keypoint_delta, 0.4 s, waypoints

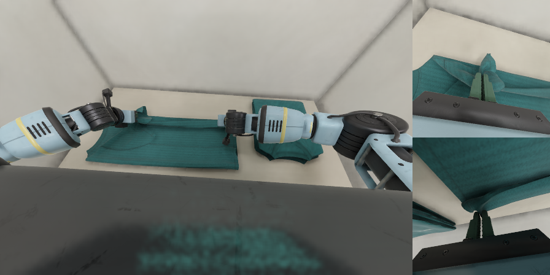R 107 518 428, 4 74 67, -100 0 6, 6. L -334 484 425, 3 73 68, 100 1 -6, 3. Base. Camera 1374, 0 85 53, 100 0 0

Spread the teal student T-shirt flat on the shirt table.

R498515481497494508507494508 L497525471497497504506497504 B500500500
